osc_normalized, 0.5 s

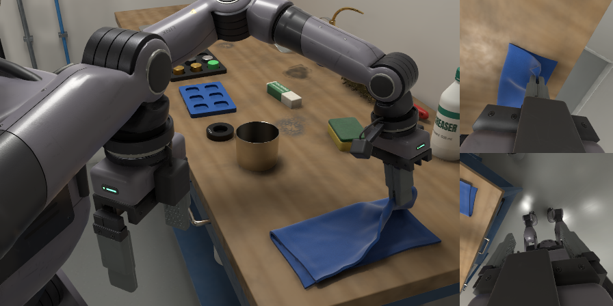R 339 34 1088, 0 0 -100, 0 -100 0, 94. L 550 433 953, 21 2 -98, 82 -54 17, 4. Camera 604 -294 1464, -38 75 -53, 90 44 -2

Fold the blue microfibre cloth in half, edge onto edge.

[0.000, 0.000, 0.000, 0.000, 0.000, 0.000, -1.00, 0.154, 0.033, -0.199, 0.053, -0.057, -0.179, 1.00]
